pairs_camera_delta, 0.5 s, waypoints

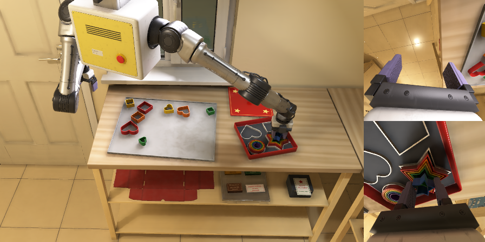R 482 67 1751, 0 72 69, 99 7 -7, 43. L -514 -192 1899, 0 72 69, 92 28 -29, 94. Base. Camera 1319, 0 -72 -69

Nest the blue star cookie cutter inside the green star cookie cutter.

R: position x=-1 y=+6 z=+5 rotation rx=+0.0 ry=+0.4 rz=+0.3 grip=-3 | L: position x=+0 y=+0 z=+0 | base forward=+0 left=+0 turn_left=+0.0
